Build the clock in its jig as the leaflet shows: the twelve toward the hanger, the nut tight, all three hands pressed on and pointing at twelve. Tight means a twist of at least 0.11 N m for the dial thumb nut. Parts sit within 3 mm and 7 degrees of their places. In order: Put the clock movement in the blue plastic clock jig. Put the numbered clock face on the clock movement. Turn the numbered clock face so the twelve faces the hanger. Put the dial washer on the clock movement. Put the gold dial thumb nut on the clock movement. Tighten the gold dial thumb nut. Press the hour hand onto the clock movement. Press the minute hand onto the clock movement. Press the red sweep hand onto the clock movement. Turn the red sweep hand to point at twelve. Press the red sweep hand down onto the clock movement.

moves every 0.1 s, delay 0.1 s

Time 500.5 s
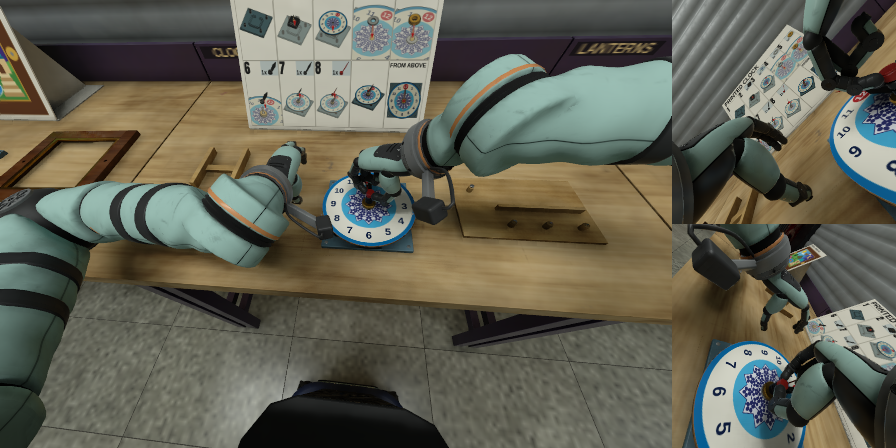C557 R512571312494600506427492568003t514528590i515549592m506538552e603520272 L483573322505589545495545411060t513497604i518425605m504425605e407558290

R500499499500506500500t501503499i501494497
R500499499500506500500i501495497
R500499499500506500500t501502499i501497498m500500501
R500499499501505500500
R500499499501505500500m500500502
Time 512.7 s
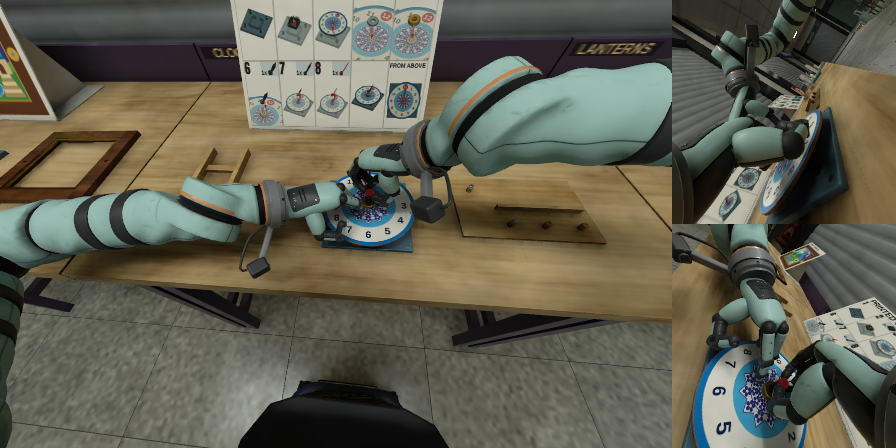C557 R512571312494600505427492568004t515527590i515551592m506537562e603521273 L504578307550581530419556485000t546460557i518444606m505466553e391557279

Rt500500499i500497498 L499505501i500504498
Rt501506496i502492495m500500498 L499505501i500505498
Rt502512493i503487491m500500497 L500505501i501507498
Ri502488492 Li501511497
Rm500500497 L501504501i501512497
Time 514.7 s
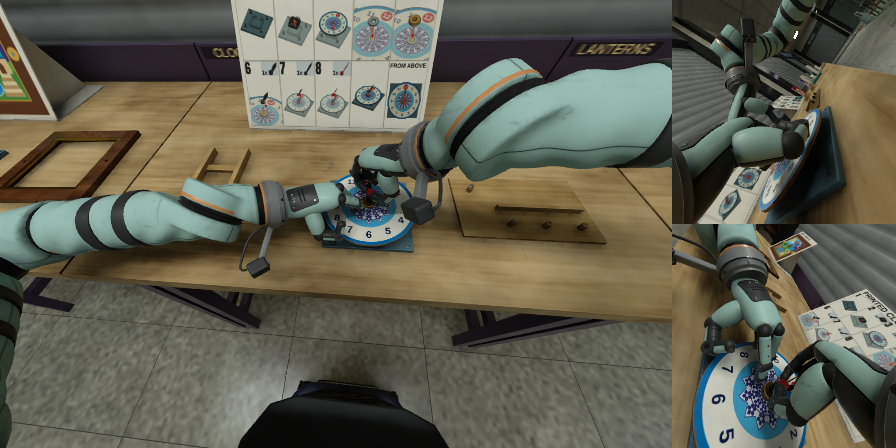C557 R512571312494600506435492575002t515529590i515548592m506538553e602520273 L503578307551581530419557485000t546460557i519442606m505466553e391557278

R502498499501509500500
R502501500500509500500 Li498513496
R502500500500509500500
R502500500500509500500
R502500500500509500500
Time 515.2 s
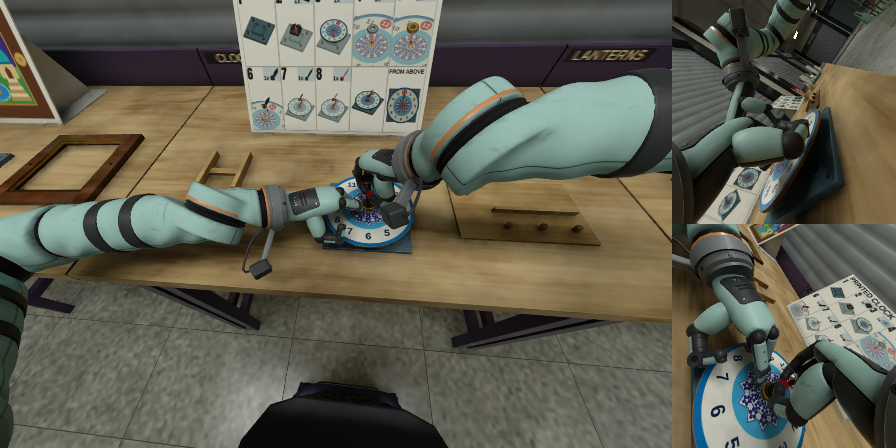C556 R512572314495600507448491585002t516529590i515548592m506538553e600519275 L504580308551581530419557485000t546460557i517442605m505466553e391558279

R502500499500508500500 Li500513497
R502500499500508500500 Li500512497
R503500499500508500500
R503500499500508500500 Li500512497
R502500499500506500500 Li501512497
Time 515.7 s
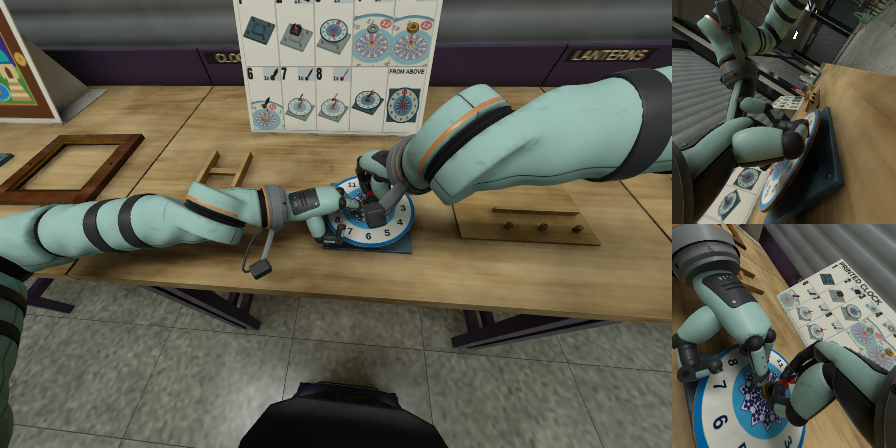C556 R513572314496600508462491592002t516529590i515549592m506538553e597516276 L504580308551581530419557485000t546460557i517441606m505466553e391558279

R502500498500504500500
hold
R502500499500501500500 Li500512498
Li499511498
Li498511498
Rt501513493i504485489 Li498513497
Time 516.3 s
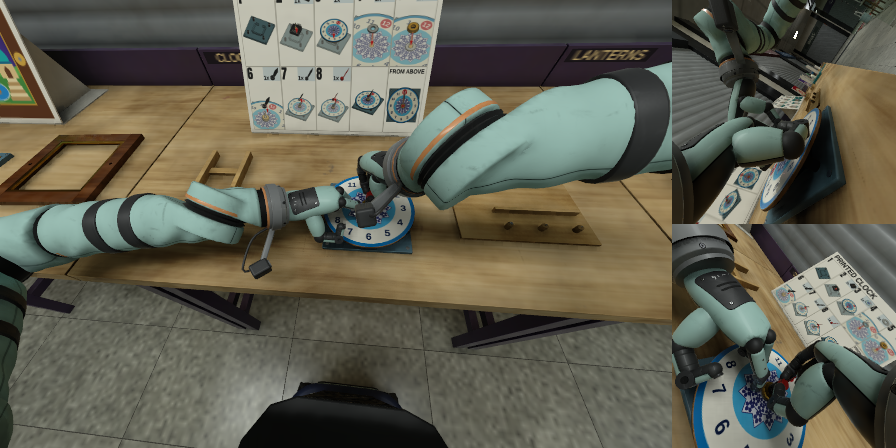C556 R513572314497600508467491594002t516529590i515548592m506538553e595515276 L503580308551581530419557485000t546460557i519441606m505466553e391558279

R502500499500499500500 Li498514496
R502500499500497500500
R502500499500496500500
R502500499500495500500 Li500514496
R502500499500495500500 Li501514496
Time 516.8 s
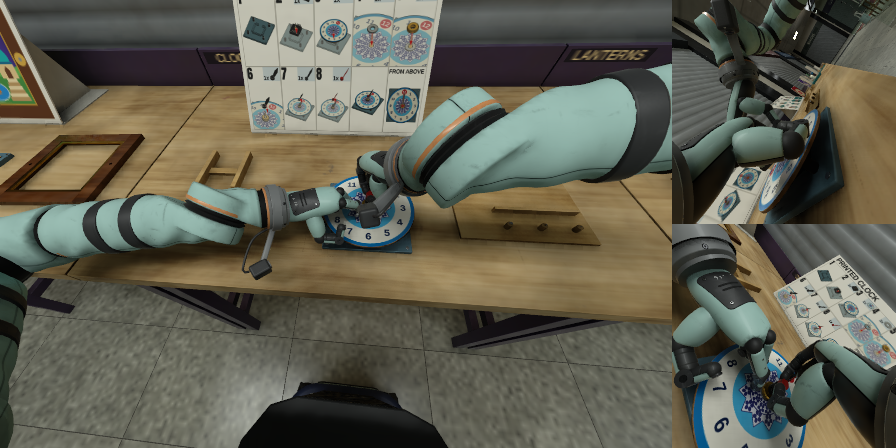C556 R513572314496600508464491593002t516529590i515549592m506538553e596516276 L504580308551581530419557485000t546460557i517442606m505466553e391558279

R502500499500495500500
R502500499500496500500 Li501514496
Li501514496
hold
hold
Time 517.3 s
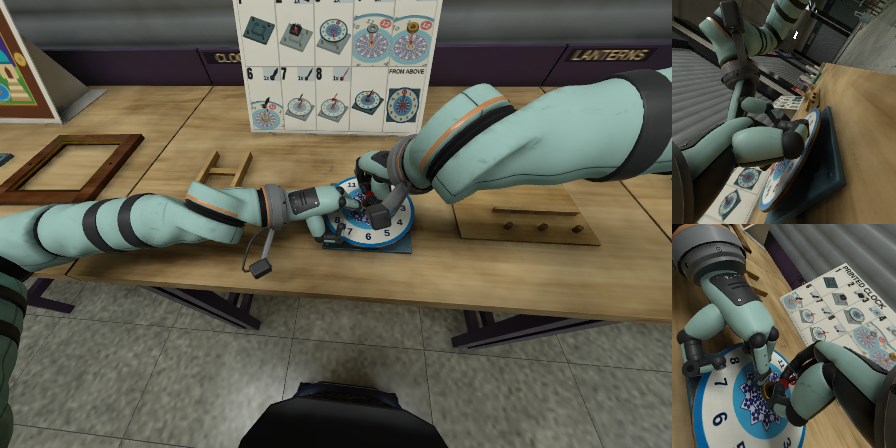C556 R512573313496600508457491590002t516529590i515548592m506538553e597517276 L503580308551581530419557485000t546460557i519442606m505466553e391558279

Li498513496
hold
R502500500 Li497513496
Li498512497
hold
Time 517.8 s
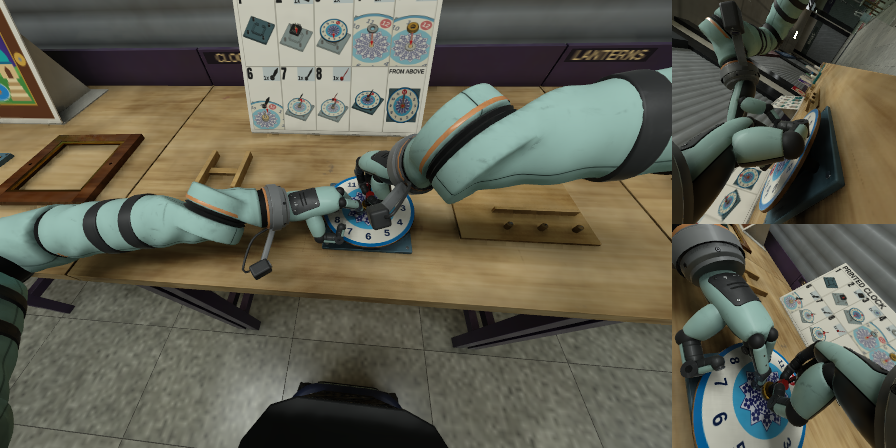C556 R512573314496600508457491590002t516529590i515548592m506538553e597517276 L504580308551581530419557485000t546460557i517442605m505466553e391558279

Li500511498
R502501500 Li501511498
Li502510499
R501501500 Li502511498
R502501500 Li502512498
R502501500 Li501514497
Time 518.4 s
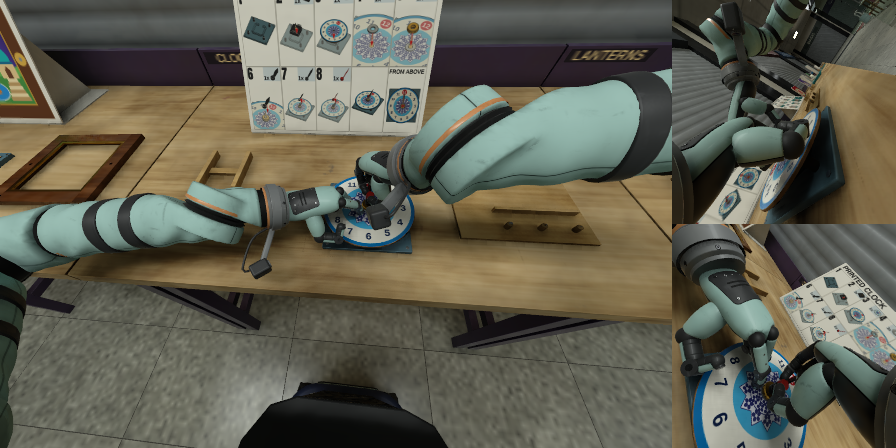C556 R512573314496600508457491590002t515528590i515548592m506538553e597517276 L503580308551581530419557485000t546460557i518441606m505466553e391558279

R502501500 Li500514496
R502501500 Li498514496
hold
R502501500 Li497514496
hold
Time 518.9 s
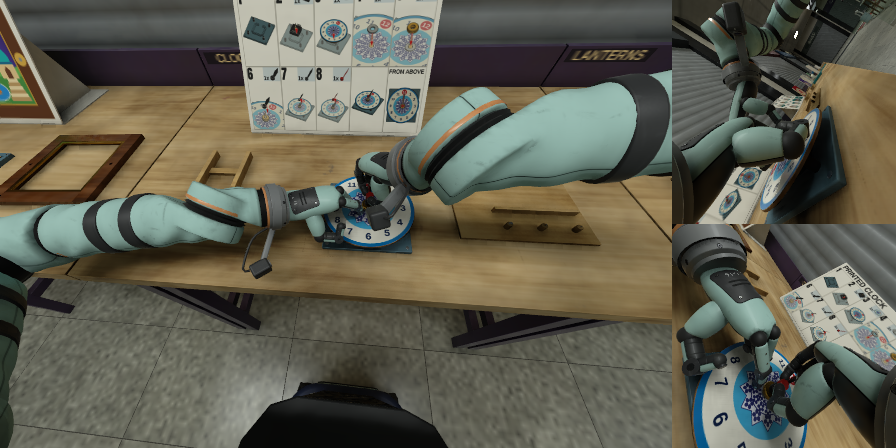C556 R512573314496600508457491590002t516528590i515548591m506538553e597518276 L503580308551581530419557485000t546460557i518442606m505466553e391558279

hold
hold
Li501514496
R502502500 Li502514496
Li502514496
hold
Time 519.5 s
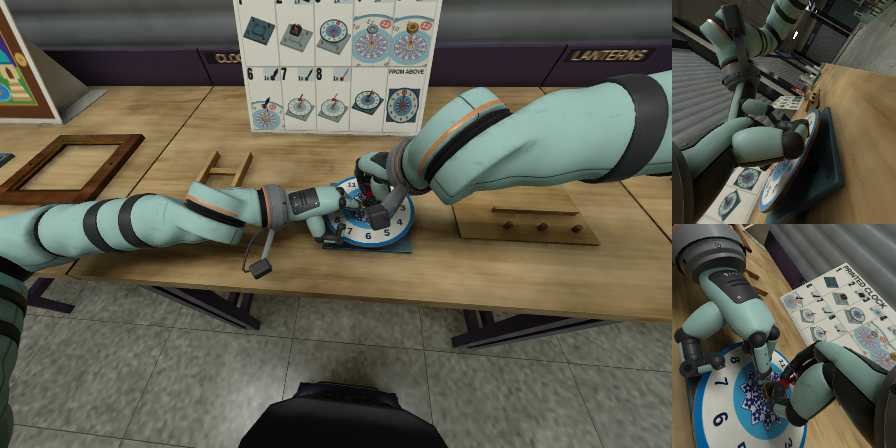C556 R512573314496600508457491590002t516528590i515548591m506538553e597518276 L504580308551581530419557485000t546460557i517442606m505466553e391558279

R502503500 Li501514496
Li500514496
Rt500513495 Li499514496
R502502499 Li498514496
Li498514496
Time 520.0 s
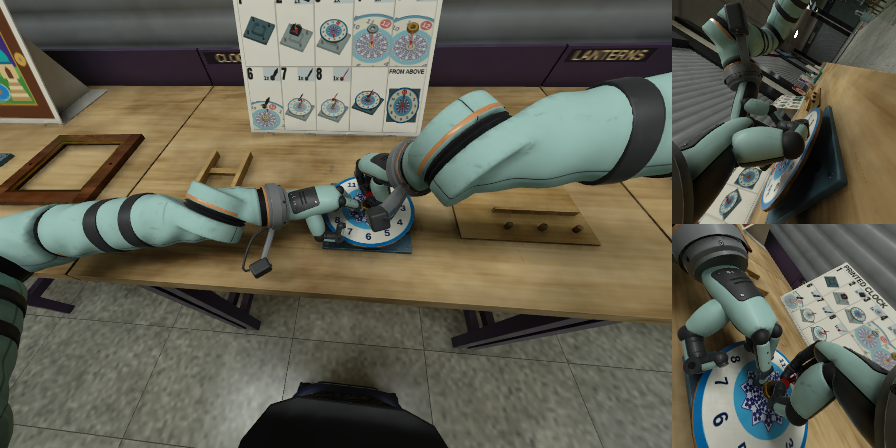C556 R512574314496600508457491590001t516530589i515548591m506538553e597518276 L503580308551581530419557485000t546460557i519442606m505466553e391558279

Li498514496
Li498514496
hold
hold
R502501500 Li501514496
R502500500
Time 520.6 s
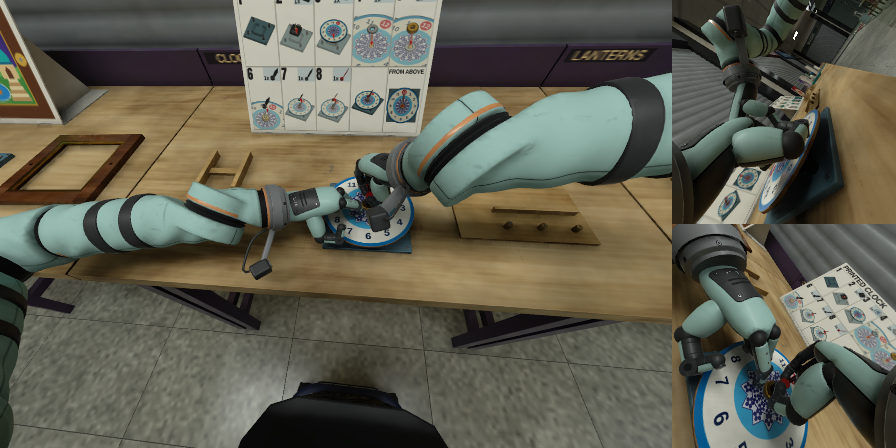C556 R512574314496600508457491590000t516530589i515548591m506538553e597518276 L504580308551581530419557485000t546460557i516442606m505466553e391558279

Li502514496
R502500500t500511495i504485489
Li501514496
hold
Rt500508497i503488492
Rt500503499i501496498 Li499514496
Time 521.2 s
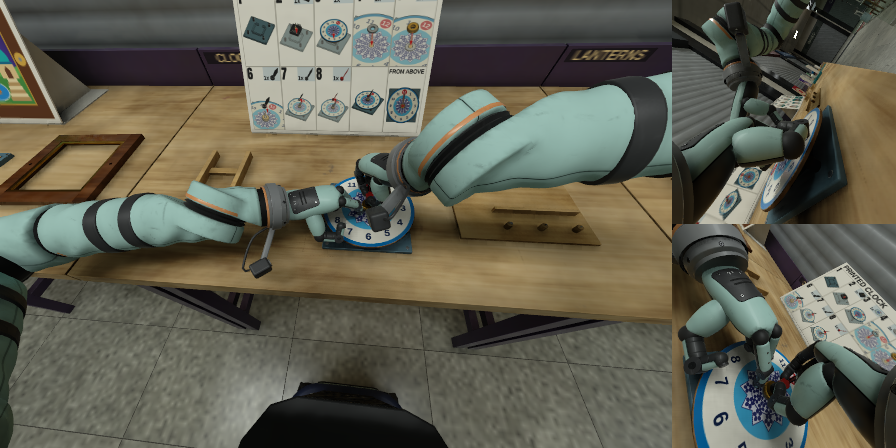C556 R512574314496600508457491590000t516530589i515548591m506538553e597518276 L503580308551581530419557485000t546460557i519442606m505466553e391558279

Rt500499500i500501500 Li498514496
Rt500499500 Li497514496
Rt500498500i500502500
Rt500497500i500502500
Rt499493501i499506500m500500501
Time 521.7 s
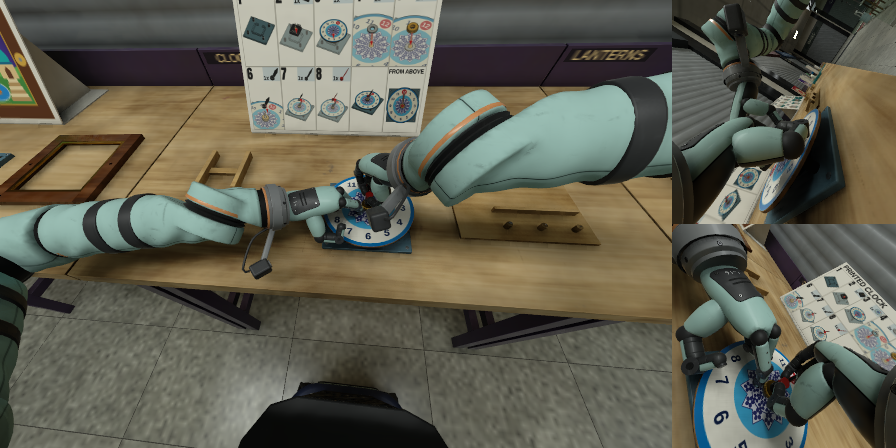C556 R513574314496600508457491590003t516529589i515550591m506538553e597518276 L503580308551581530419557485000t546460557i517442605m505466553e391558279

R501499500t498491501i498509500m500499505
Rt498494501i499507500m500498506 Li501513496
Rm500499506 Li502513496
Rm500500505 Li502513497
Li502512497
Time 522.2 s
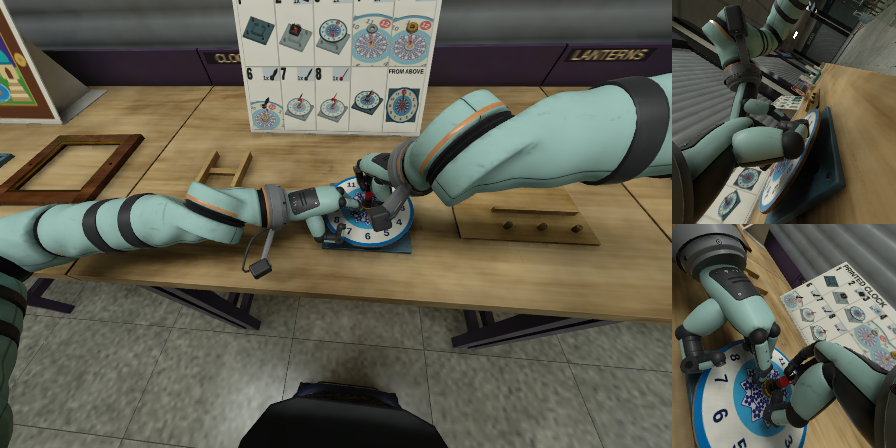C556 R513574314496600508457491590015t514520590i514559591m506536559e597518276 L503580308551581530419557485000t546460557i517443605m505466553e391558279

R500498500 Li501511498
R500496500
R500495499 Li499511498
R501494499 Li498512497
R501493499 Li497513496
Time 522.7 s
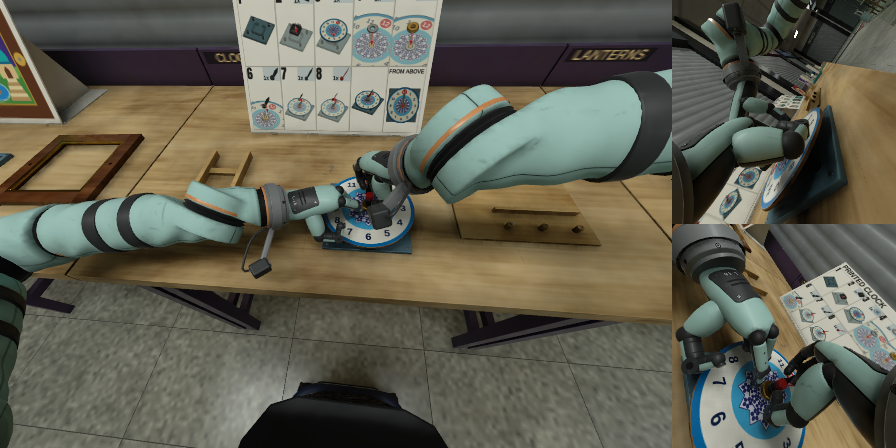C556 R513573314496600508457491590015t514520590i514559591m506537562e598517275 L503580308551581530419557485000t546460557i519442606m505466553e391558279

R501492500 Li498514496
R501492501 Li499514496
R501492501
R501492500 Li501514496
R501492500
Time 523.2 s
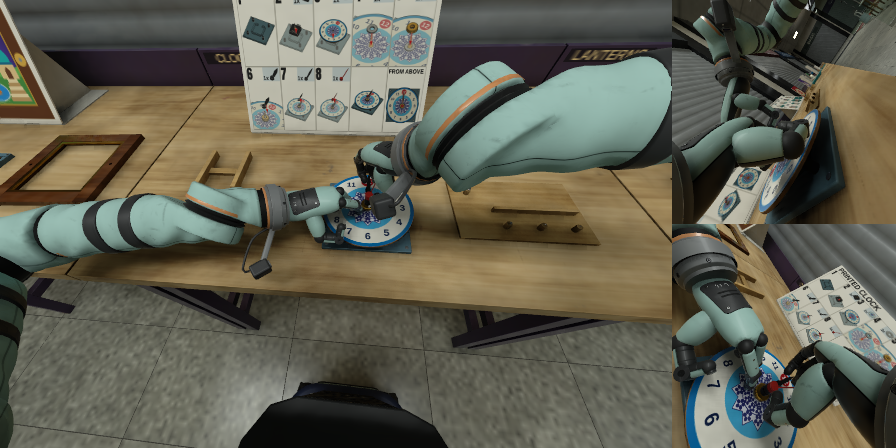C556 R513569314496600508457491590015t514520590i514559591m506537562e598515275 L503580308551581530419557485000t546460557i516443605m505466553e391558279

R501493501 Li502514496
hold
R501498500
hold
Li499514496
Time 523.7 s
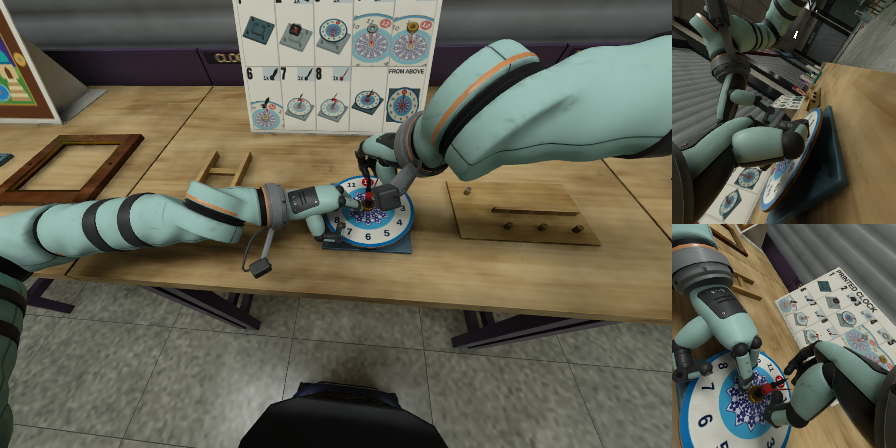C556 R513566314496600508457491590015t514520590i514559591m506537562e598514273 L503580308551581530419557485000t546460557i519443606m505466553e391558279

Rt500497500i500502500 Li498514496
R500499500499498500500 L501504499
R500499501499496501500 L501502499i498514496
R501499503499493501500 L501500499
R501499504499491501500 L500498499
R500500504499488501500 L500497499
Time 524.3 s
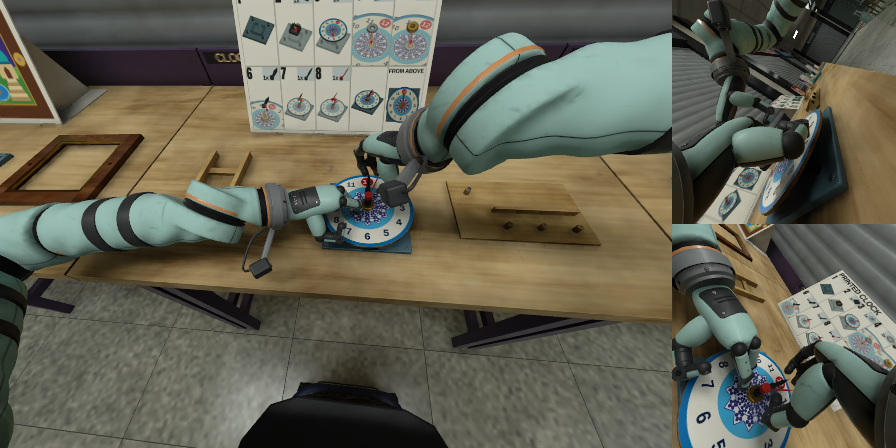C556 R513566315495600506451492587019t514517590i514561591m506537562e599515273 L504579308550581530419556485000t546460557i517446605m505466553e391558279

R500500505499486501500 L500496498i500506498
R500499505499486501500 L499496498i501499500
R500498504499486501500 L500495498i502490502
R500500503498486501500 L500493498i501491502
R500500503498486501500 L501492499
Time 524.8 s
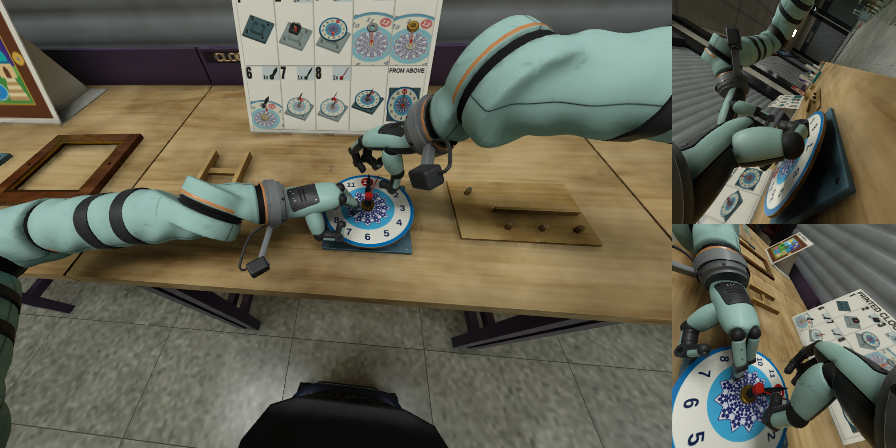C556 R513566317492600503431493572019t514517590i514561591m506537562e603520273 L503578307550582530418555484000t546460557i518450604m505466553e391556279

R500501504499486501500 L501491499
R500501504499486501500 L500490498
R500503503499487501500 L500489498
R499504502499487501500 L501489500
R500506501498488501500 L502489501
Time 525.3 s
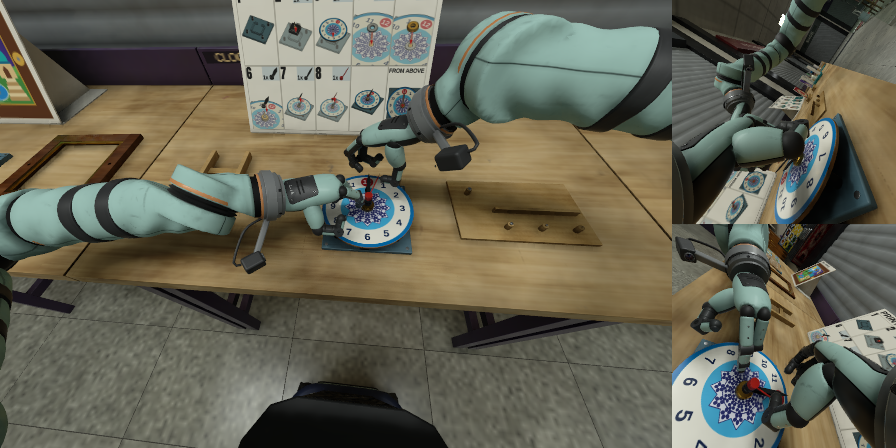C556 R513567319491600497415493552019t514517590i514561591m506537562e603526275 L503573307550582530418555485000t546460557i518445605m505466553e391552279

R501507501498489500500 L503490502
R500507500499493500500 L505493503
R500507499500497500500 L506496504
R500506498 L506498504
R500505498 L506499503
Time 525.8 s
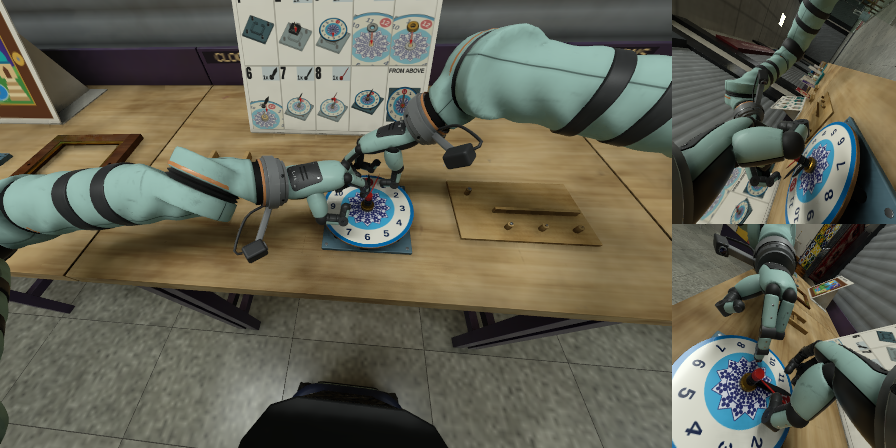C556 R513572320491599494408494538019t514517590i514561591m506537562e601532277 L505569309549582530418555484000t546460557i518445605m505466553e393549281

R500503499 L505500502
R499502499 L503500502
hold
R500499499
hold
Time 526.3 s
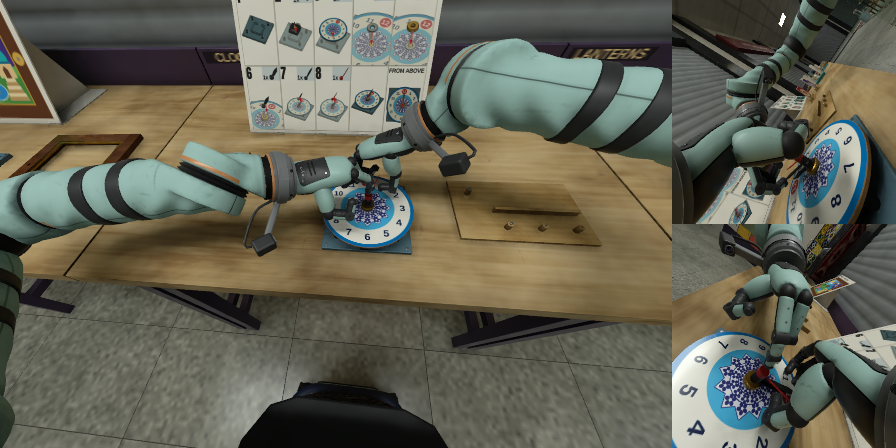C556 R512574320491599494408494538019t514517590i514561591m506537562e601533277 L507569311550582530418555485000t546460557i518445605m505466553e395550283

hold
Rt500502500i500497500
R500499499t501508500i501492500
Rt500511500i501488500
Rt500510500i500495500
Ri500495500
Rt500495500i500498499
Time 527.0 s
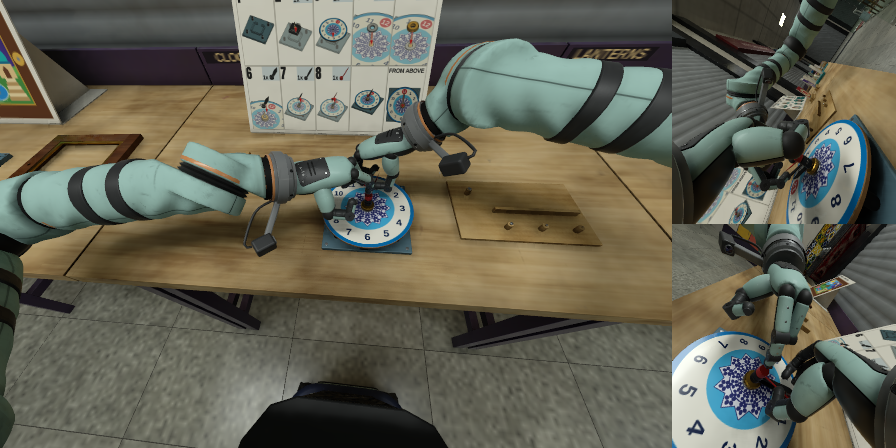C556 R512574320491599494408494538005t514527590i515552592m506537562e601533277 L507569311550582530418555485000t546460557i518445605m505466553e395550283

Rt500494500i500498500
Rt500499500i500499500
hold
Rt500504500i500499500
Rt500504500
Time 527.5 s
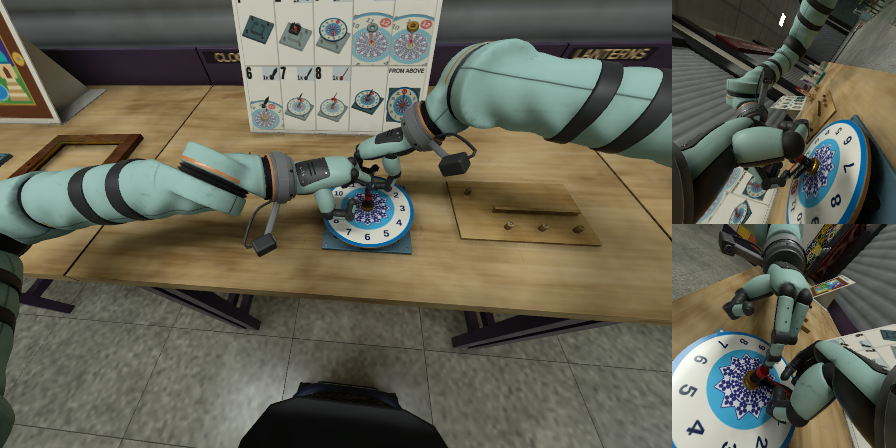C556 R512574320491599494408494538005t514526590i515550592m506537562e601533277 L507569311550582530418555485000t546460557i518445605m505466553e395550283

Rt500501499i500498499
Rt500501499i500497499m500500498
Rt500499500i500500501m500500501
Rt500502500i500499500m500500499
Rt500502501i500501501m500500501
R500499499i500501500
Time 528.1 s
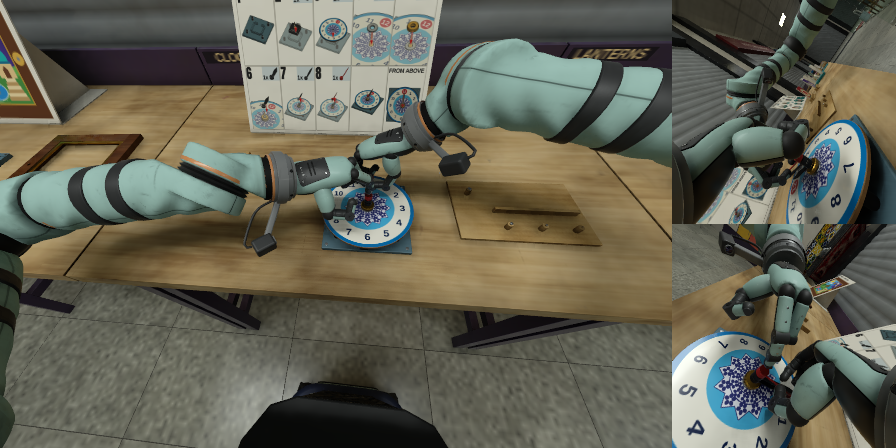C556 R512574320491599494408494538001t514528590i515548592m506536562e601533277 L507569311550582530418555485000t546460557i518445605m505466553e395550283

hold
R499499500
hold
hold
hold
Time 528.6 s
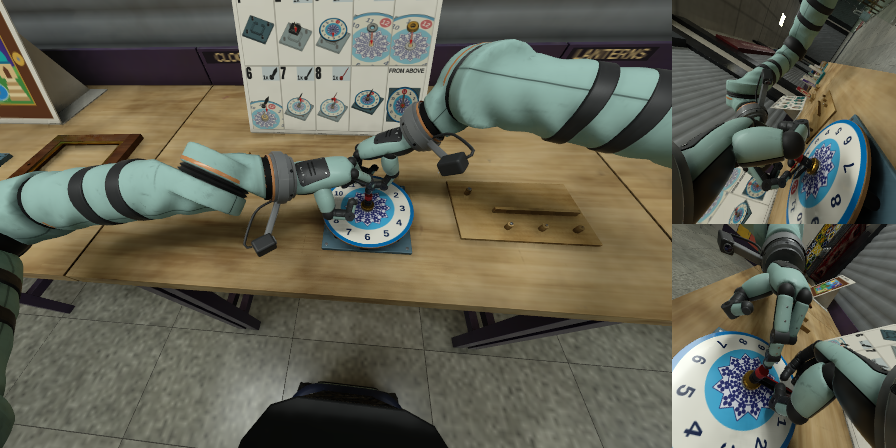C556 R512574320491599494408494538000t514530591i515549592m506536562e601533277 L507569311550582530418555485000t546460557i518445605m505466553e395550283

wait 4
Rt500501499i500498499
Rt500502499m500500498
Rt500501499m499500500
Rt500502499m500500499
Rt500500501i500501501m500500501
Rm500500501
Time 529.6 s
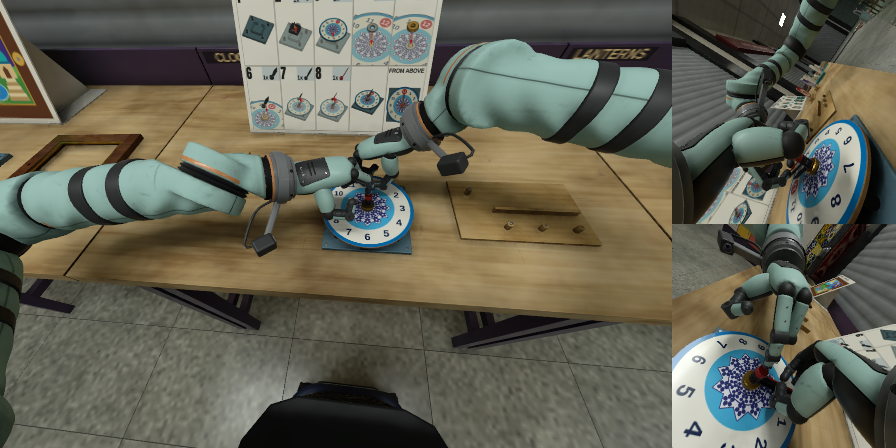C556 R512574320491599494408494538000t515532590i516547591m505536561e601533277 L507569311550582530418555485000t546460557i518445605m505466553e395550283

Rt500499501
hold
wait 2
L501499499
L501500499
hold
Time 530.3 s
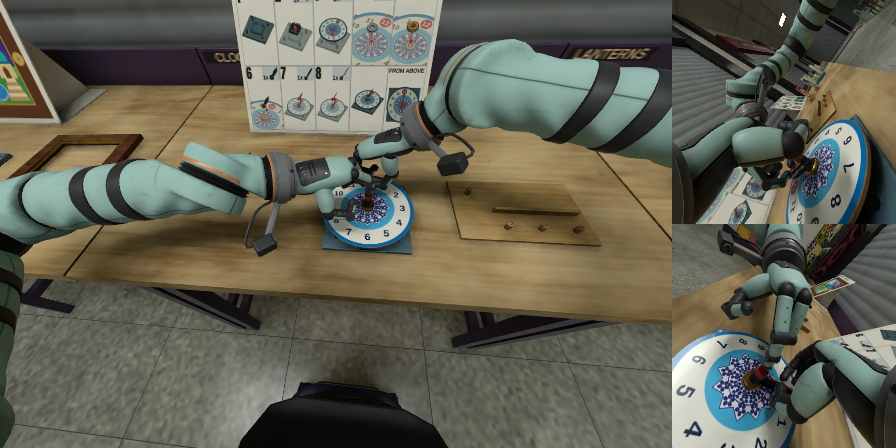C556 R512574320491599494408494538000t514531591i516548592m505536562e601533277 L507570311550582530418555485000t546460557i518445605m505466553e395550283

L500500499
hold
L501500498
L501500498
L501500499
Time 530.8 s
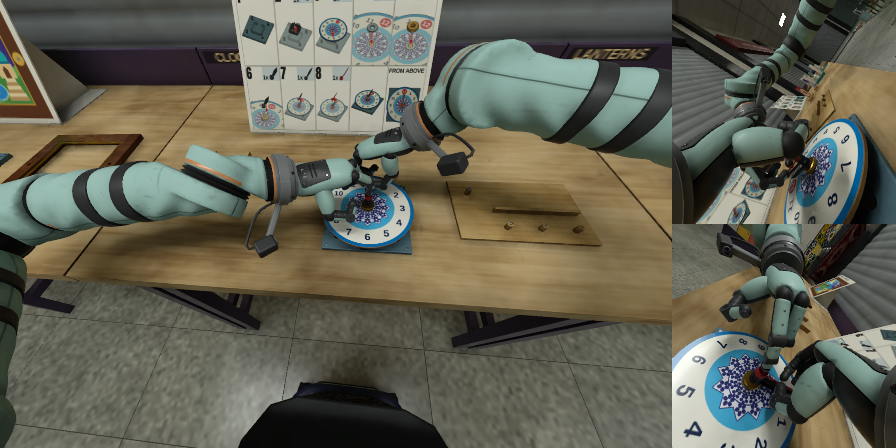C556 R512574320491599494408494538000t514531591i516548592m505536562e601533277 L508570311550582530418555485000t546460557i518445605m505466553e395551283

hold
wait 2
L500499499
L499499499
L499499499
L499500500
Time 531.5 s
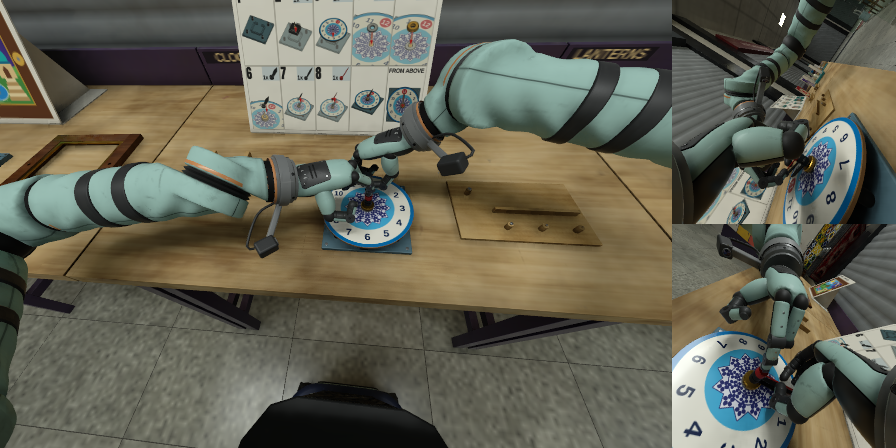C556 R512574320491599494408494538000t514531591i516548592m505536562e601533277 L507571311550582530418555485000t546460557i518445605m505466553e395551283

hold
L500500499
L500501498
L500501498i500500501
L500502499i500501501
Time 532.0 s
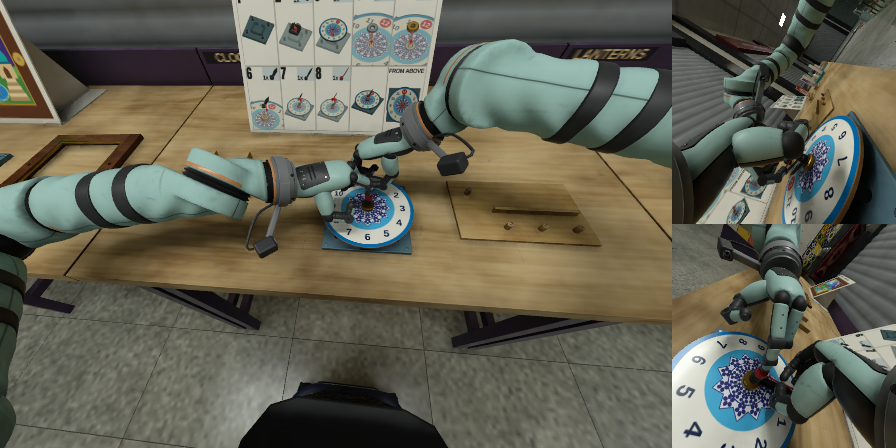C556 R512574320491599494408494538000t514531591i516548592m505536562e601533277 L507571311550581530418556485000t546460557i518444605m505466553e395552283

L501503499i500503501
L501504499i500504500
Li500506499
L502505499i501507498
hold
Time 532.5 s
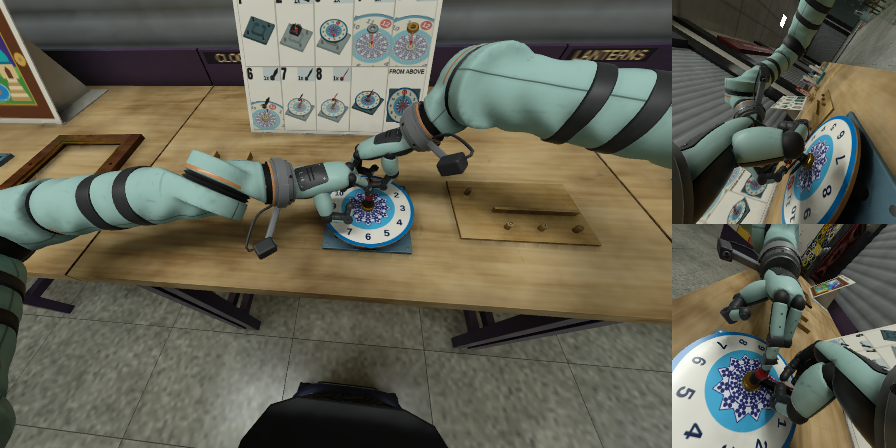C556 R512574321491599494408494538000t514531591i516548592m505536562e601534278 L507572312550581530419556485000t546460557i517443606m505466553e395552283

hold
Li502509497
Li502510497
Li501512496
Li500513497
Rt501498500i500503500 Li500511498
Rt501491500i499508500 Li500510498
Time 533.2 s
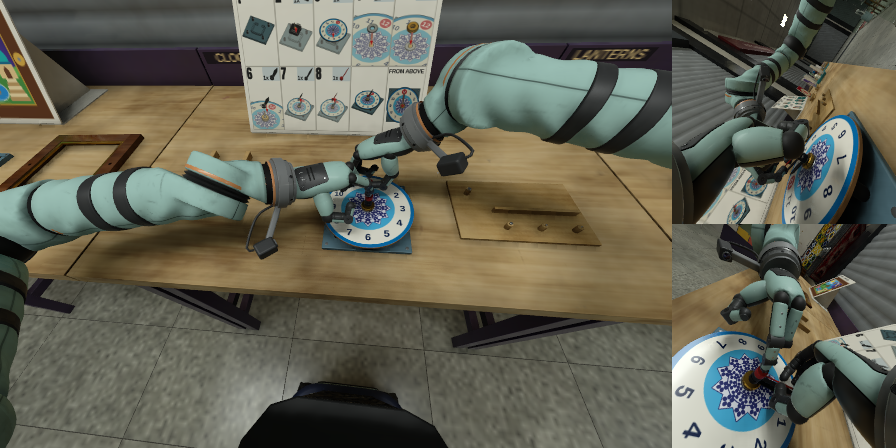C556 R512574320491599494408494538000t514531591i516548592m505536562e601534278 L507572312551581530419557484000t546460557i519443605m505466553e394553283

Rt499486500i498513499 Li499510498
Ri498510500
Rt499493501i499506500 Li499510499
Rt500498500
Li500511498
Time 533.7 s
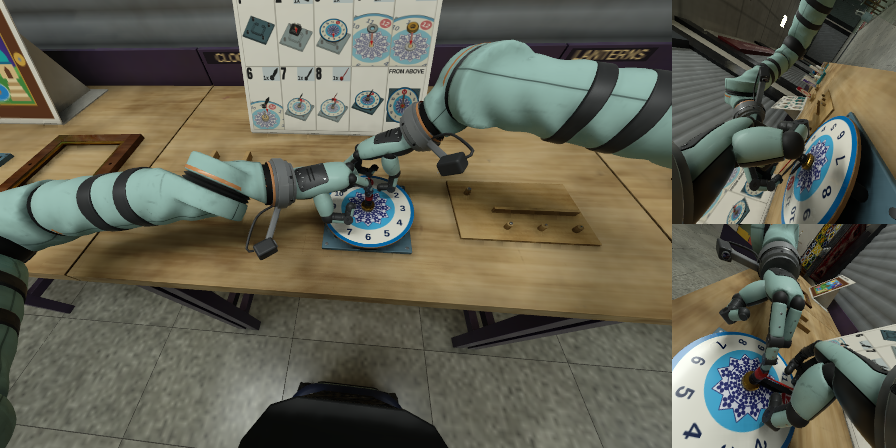C556 R512574321491599494408494538019t514517591i514561592m505536562e601534278 L507572311551581530419557485000t546460557i517443606m505466553e395553283

Rt500500499 Li501512497
R502499500 Li501511497
R502498499 Li502510497
R501496499 Li502509497
R501494500
R501493500e499495500 Li501510497
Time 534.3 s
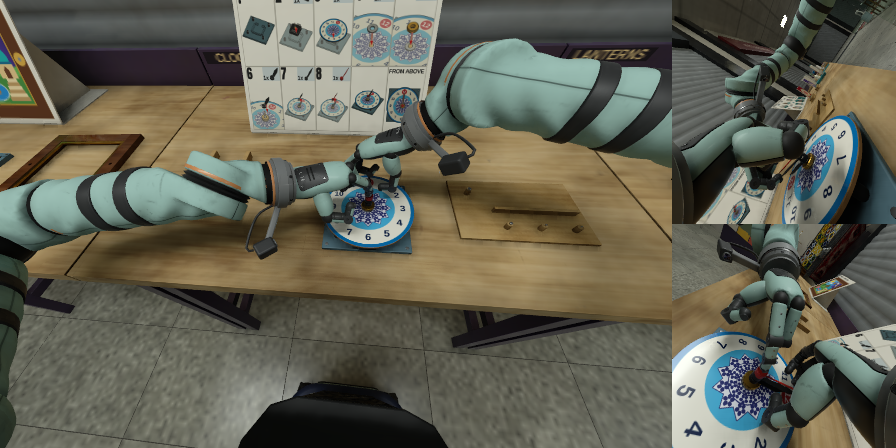C556 R512574320491599494408494538019t514517590i514562592m505536562e601533277 L507572312551581530419557485000t546460557i518443606m505466553e394553283

R501491500 Li500512496
R502490500 Li499513496
R503489500
R503489500 Li498511497
R502490501 Li498510498
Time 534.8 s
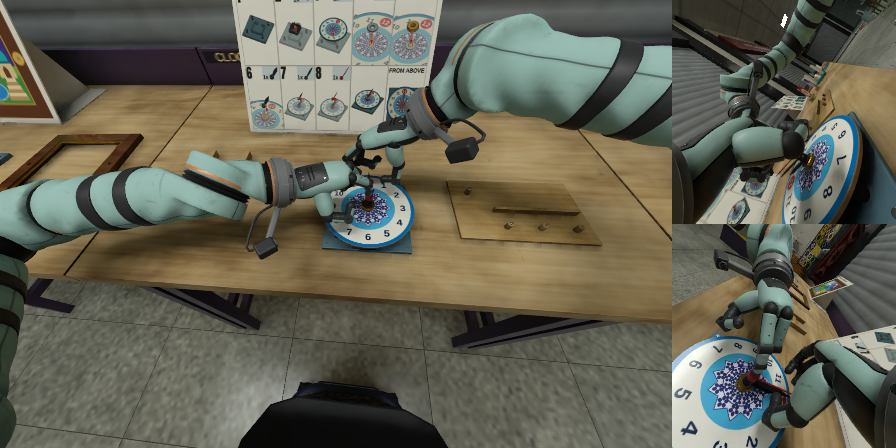C556 R513569321491599494408494538019t514517590i514562592m505536562e601530277 L507571311551581530419557484000t546460557i518443605m505466553e394553283

R502492501 Li499509499
R501494501 Li501508500
hold
R500498500 Li503510498
Li502512497
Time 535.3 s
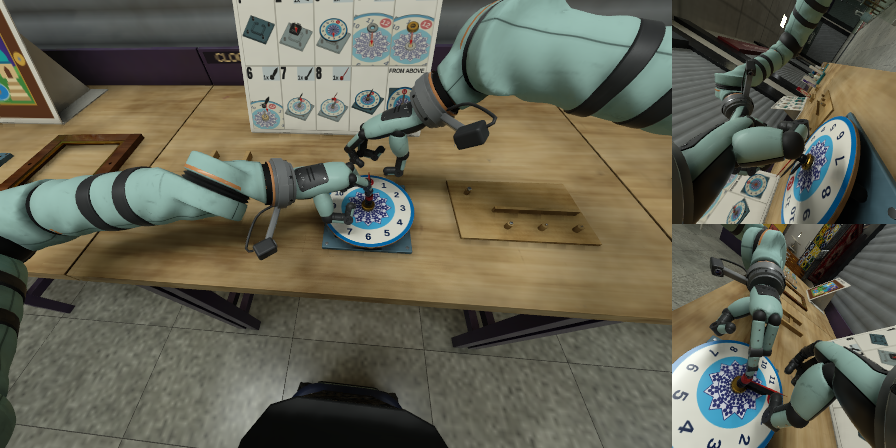C556 R514566322491599494408494538019t514517590i514562592m505536562e601529277 L507572311551581530419557485000t546460557i517443606m505466553e395553283

L502505500i502511497
Li501510497
hold
Li499510497
hold
R501499500 Li498512496
Li498513496
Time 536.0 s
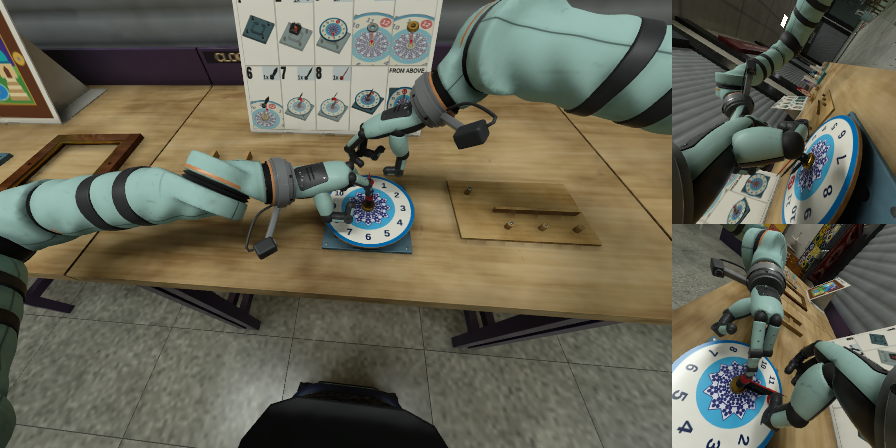C556 R514566321491599494408494538019t514517590i514562592m505536562e601529277 L507571311551581530419557485000t546460557i518443606m505466553e395553283

hold
Li500513496
Li502512497
L500504501
L500504501i502511498
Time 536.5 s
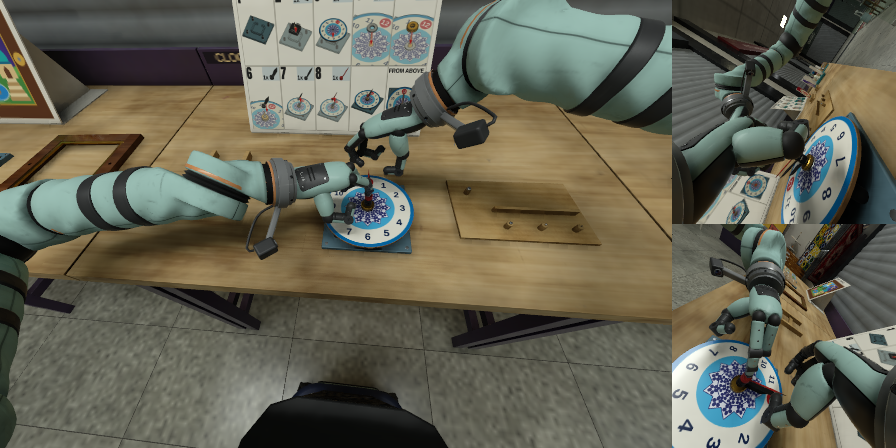C556 R514566322491599494408494538019t514517590i514562592m505536562e601529277 L507572311551581530419557485000t546460557i517443605m505466553e395553283

L500503500i502511498
L500502499
L501501499i500512497
L501501498i498512497
L501500498i496512496
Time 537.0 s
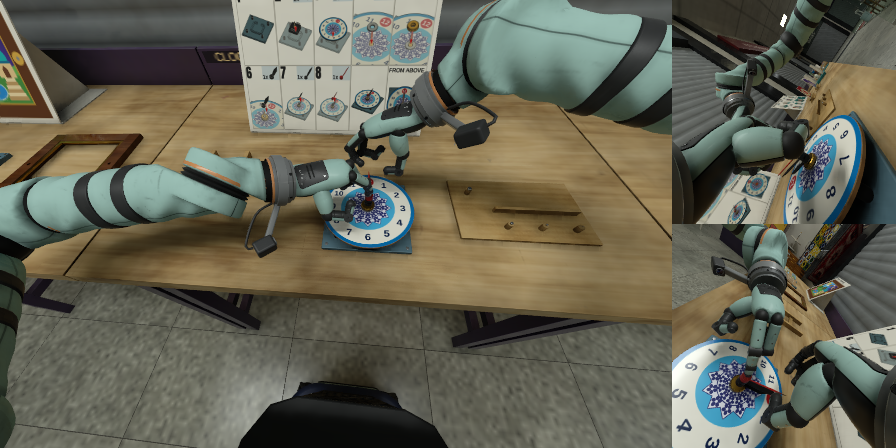C556 R514566321491599494408494538019t514517590i514562592m505536562e601529276 L507571312550581530419556484000t546460557i520445606m505466553e394552283

L501499499i497510496
L500499500i497506497
Li498500499
L499498499i499494501
L499496498i502488503
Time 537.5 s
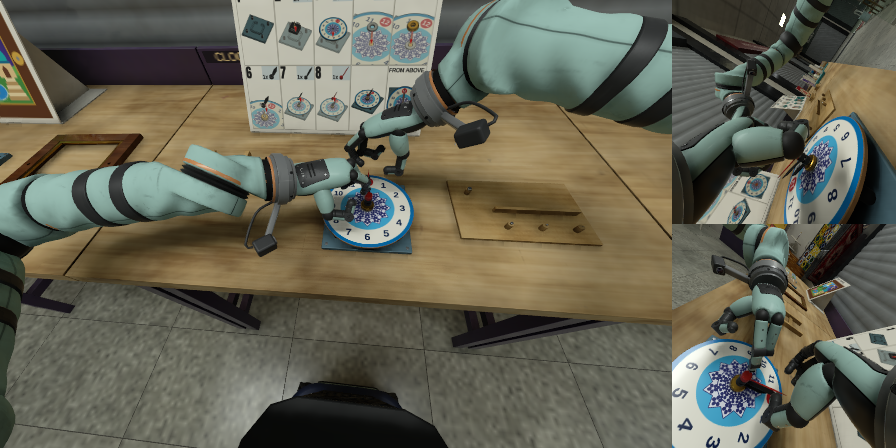C556 R514566321491599494408494538019t514517590i514562592m505536562e601529276 L507570311550581530418556485000t546460557i515450603m505466553e395551283

L500495498i503491503
L501494498i502498501
L500494498i501503500
L499493498
L499494498
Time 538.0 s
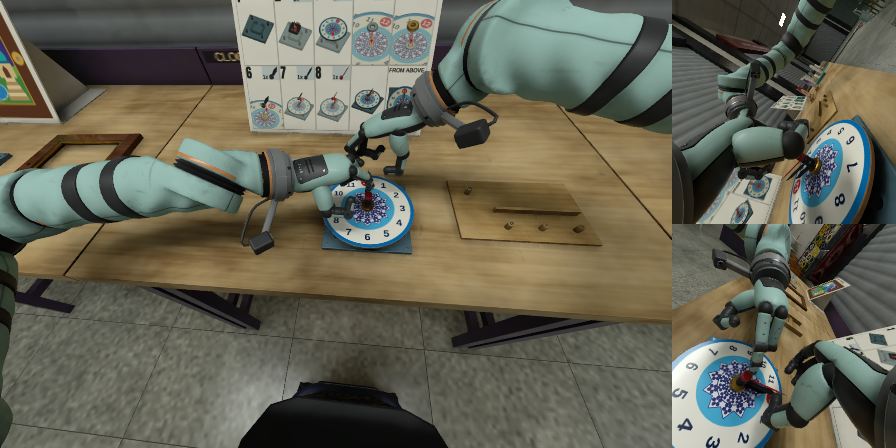C556 R514566321491599494408494538019t514517590i514562592m505536562e601529276 L507568311550582530418555484000t546460557i518443606m505466553e394549283

L499496498
L499497498
hold
hold
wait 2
R504496498500501500500t499497500i499503500e503505501 L498497499500499500500e498502502
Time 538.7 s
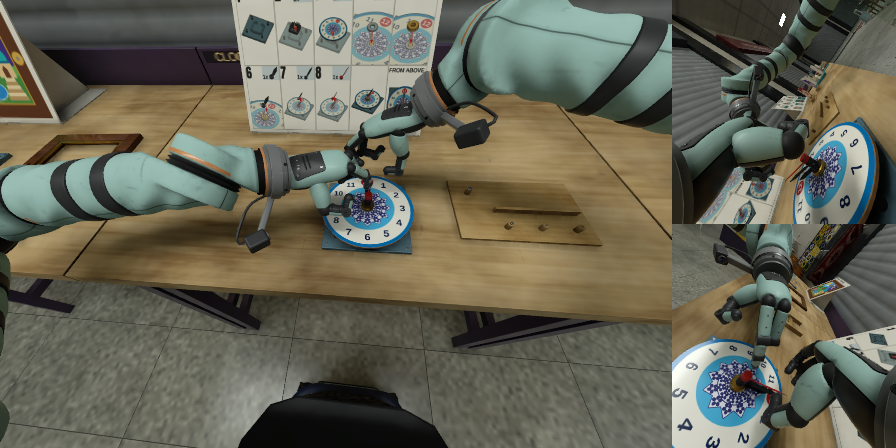C556 R514566321491599494408494538019t514517590i514562592m505536562e601529276 L506567311550582530418555485000t546460557i518444606m505466553e394547282

R508493497500502500500t498492501i499508500 L494494499
R514490497500503500500t499488506i499513506 L490491499500498500500
R519483496501504500500t500486511i500516513 L486486499500496500500
R525484493500506500500t501489511i500511511 L482486498500495500500
R529484492500507500500t500494507 L480485499500495500500
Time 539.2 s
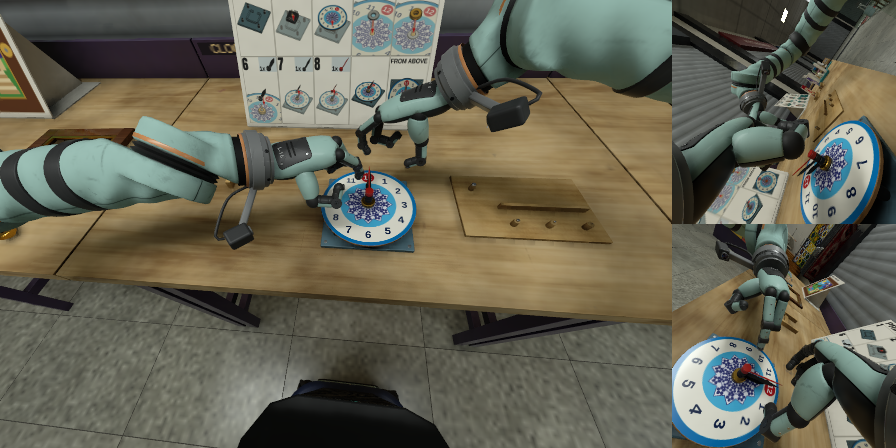C557 R519559319491599495410494542038t513506597i512576599m505536562e606525271 L502561309548582532419555481000t546460557i518444606m505466553e390542278

R530486494502509500500 L479486502498495500500
R530487495503512500500t499499501 L478488503497495501500
R530488494503513500500 L477489503496494501500
R529488493504512500500t500498500 L476490502496494501500
R529490493504512500500 L476490503496494501500
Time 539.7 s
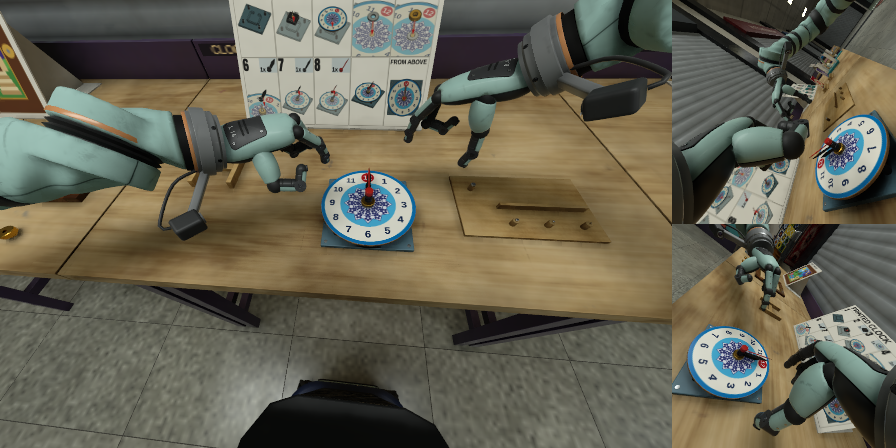C557 R536552317490599501419491559047t512499604i513581605m505536562e617521258 L489554311545583533421554471000t546460557i518444606m505466553e382533268

R529491492503512500500 L476491504495494501500
R527493493503511500500 L479493504495495501500
R523495494503510500500 L483495503497496500500
R517496495502507500500 L487496502498497500500
R511497496501504499500 L490497501498498501500
